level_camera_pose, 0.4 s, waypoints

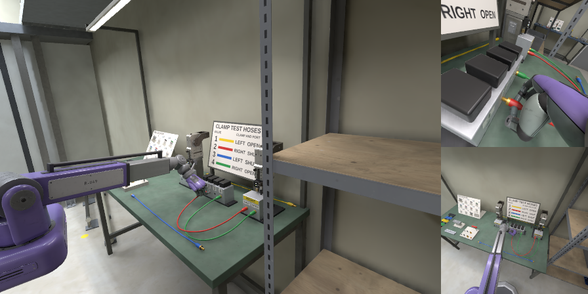R -119 552 1174, 22 94 27, 67 5 -74, 0, tips 18 36 103, 18 60 105, 7 32 69, -8 29 63, -17 31 56. Base. Camera 586, -1 24 97, 100 6 0
R470638544522594527567505426000t500500500i500500500m500500500r500500500l500500500 B500500500

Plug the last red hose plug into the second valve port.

R472638545526593526561505421000t501510494i503487492m500500501r499500500l501500501
